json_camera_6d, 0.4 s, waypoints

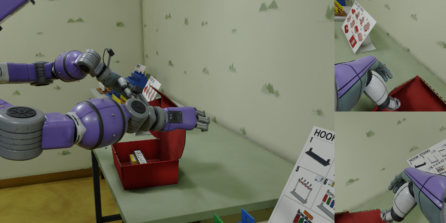R 69 30 1167, 30 25 92, 95 -14 -28, 54, tips 14 12 124, 21 82 125, 3 81 125, -13 82 121. L -115 -48 1496, 67 70 -24, -26 -8 -96, 54, tips 15 -12 125, 21 -81 126, 4 -81 125, -13 -82 122. Base. Camera 1305, -3 -98 -21
{"right": {"position": [0.069, 0.030, 1.167], "rotation": [-0.062, -0.958, 0.279, 0.951, -0.142, -0.276], "gripper": 0.054, "thumb": [0.014, 0.012, 0.124], "index": [0.021, 0.082, 0.125], "middle": [0.003, 0.081, 0.125], "ring": [-0.013, 0.082, 0.121]}, "left": {"position": [-0.115, -0.048, 1.496], "rotation": [0.692, -0.711, -0.126, -0.258, -0.081, -0.963], "gripper": 0.054, "thumb": [0.015, -0.012, 0.125], "index": [0.021, -0.081, 0.126], "middle": [0.004, -0.081, 0.125], "ring": [-0.013, -0.082, 0.122]}, "base": [0.000, 0.000, 0.000]}

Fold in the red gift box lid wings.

{"right": {"position": [0.069, 0.030, 1.167], "rotation": [-0.062, -0.957, 0.283, 0.950, -0.144, -0.278], "gripper": 0.053, "thumb": [0.015, 0.012, 0.124], "index": [0.021, 0.081, 0.125], "middle": [0.003, 0.080, 0.125], "ring": [-0.013, 0.082, 0.122]}, "left": {"position": [-0.113, -0.046, 1.497], "rotation": [0.690, -0.713, -0.128, -0.258, -0.077, -0.963], "gripper": 0.054, "thumb": [0.015, -0.012, 0.125], "index": [0.021, -0.082, 0.126], "middle": [0.004, -0.082, 0.125], "ring": [-0.013, -0.082, 0.122]}, "base": [0.000, 0.000, 0.000]}
